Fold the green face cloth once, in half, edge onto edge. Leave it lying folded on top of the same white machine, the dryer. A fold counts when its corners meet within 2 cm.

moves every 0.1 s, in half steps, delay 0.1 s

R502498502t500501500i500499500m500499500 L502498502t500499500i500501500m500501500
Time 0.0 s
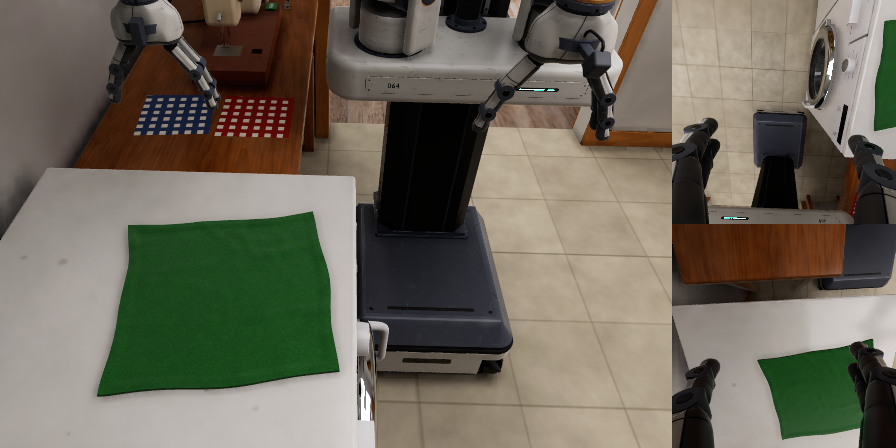C544 R439608427500600500600500497126t500425646i512574647m488574647e456556443 L565593389499600499400499504126t500575645i512426647m488426647e575543410

R504498500500504500500t500509500i500491500m500491500 L498498502500504500500t500491500i500509500m500509500
R506500498500508500500t500512500i500488500m500488500 L492498503500508500500t500488500i500512500m500512500
R506504496500516500500t500511500i500489500m500489500 L480498506500516500500t500489500i500511500m500511500
R505508492500524500500t500508499i500490499m500490499 L469498510500524500500t500491500i500511500m500511500
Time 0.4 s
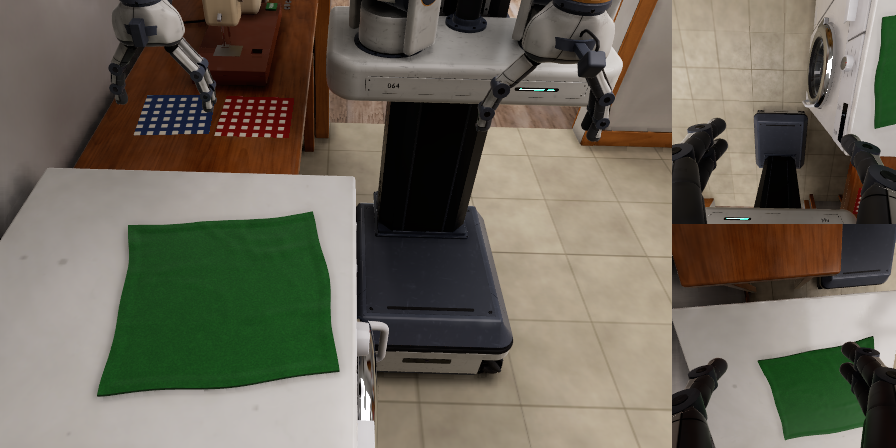C544 R439609427500600500600500492112t500435646i512564647m488564647e456556443 L564593389499600499400499508113t500566646i512436647m488436647e575543410

R505512486500530500500t500507500i500489500m500489500 L455498514500530500500t500493500i500511500m500511500
R504516480500532500500t500506500i500489500m500489500 L443498515500534500500t500494500i500511500m500511500
R504522478500534500500t500506500i500488500m500488500 L433502517500534500500t500494500i500511500m500511500
R502526476498534500500t500507500i500489500m500489500 L425510520500532500500t500494500i500511500m500511500
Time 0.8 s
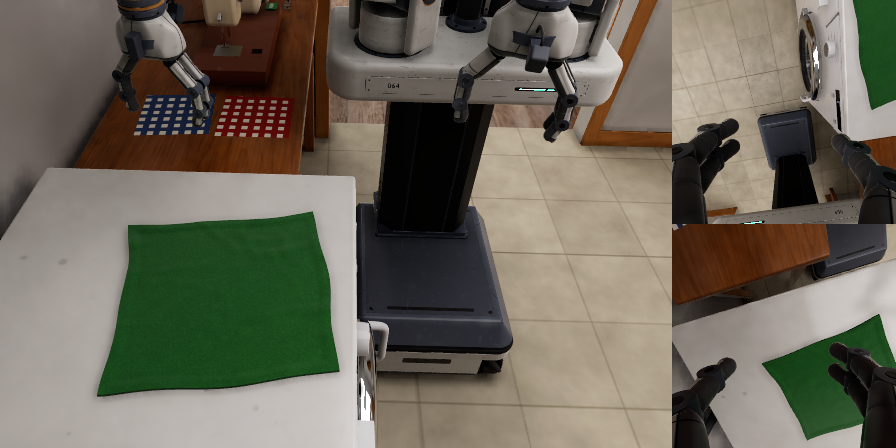C544 R440612423500600501596500471092t500443646i512552647m488552647e456558440 L554593392500600499404500530092t500557646i512448647m488448647e567543412

R498530474498532500500t500508500i500489500m500489500 L421518520500532502500t500493500i500511500m500511500
R496530474500532500500t500508500i500488500m500488500 L419526520500532502500t500492500i500511500m500511500
R494530472500532502500t500508500i500488500m500488500 L419538520500532500500t500491500i500512500m500512500
R490532473500532502500t500509500i500489500m500489500 L419546520500534500500t500491500i500512500m500512500
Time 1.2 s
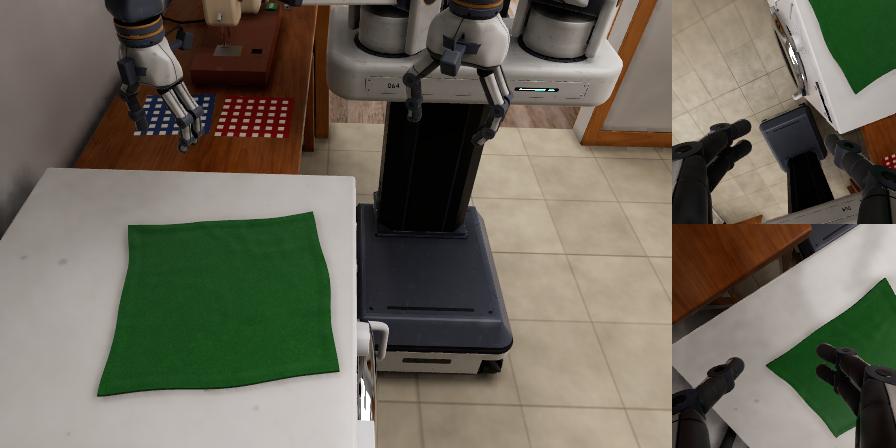C544 R439619417500600500586500449070t500452646i512538647m488538647e456564435 L536598396500600500414500551071t500549646i512461647m488461647e553546415

R484532475500532500500t500509500i500495500m500495500 L421554520500534502500t500491500i500505500m500505500
R482532475498534500500t500509500i500496500m500496500 L421560520500532502500t500491500i500505500m500505500
R480532475498534500500t500512500 L420564522500532502500t500489500
R480532475500532500500t500503499i500495499m500495499 L419566520500532500500t500497499i500505499m500505499
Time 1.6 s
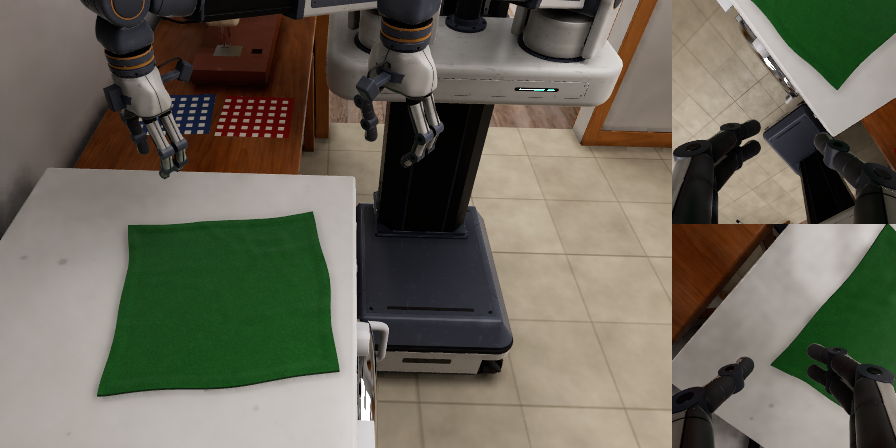C544 R435627411500600500571500429052t500462646i512531647m488531647e453569430 L519611400500600500429500570052t500538646i512469647m488469647e538556418

R480532474500532500500t500512497i500488497m500488497 L421566520500532500500t500488497i500512497m500512497
R480532474500532500500t500503499i500498499m500498499 L421566520500532502500t500497499i500502499m500502499
R480530475498532502500t500512498i500494499m500494499 L425564520500532502500t500488498i500506499m500506499
R480528477498532502500t500499501i500506501m500506501 L429562520500534502500t500501501i500494501m500494501
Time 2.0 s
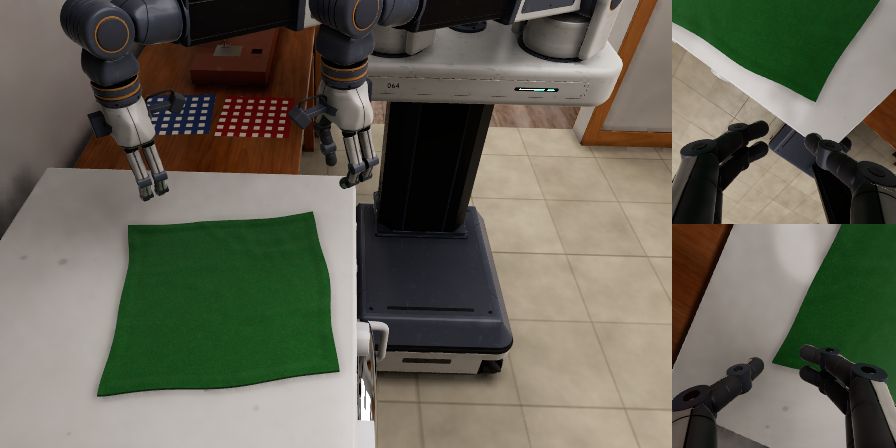C544 R430634406501600501552500415035t500471644i512524645m488524645e448575424 L502625404500600500447500585036t500529644i512476645m488476645e523568420

R482526481500532500500i500505501m500505501 L441556517500534502500i500495501m500495501
R485522485500532500500 L453550514500532500500
R489516491500532500500 L469540508500532500500
R494512494498532502500 L480530506500532502500
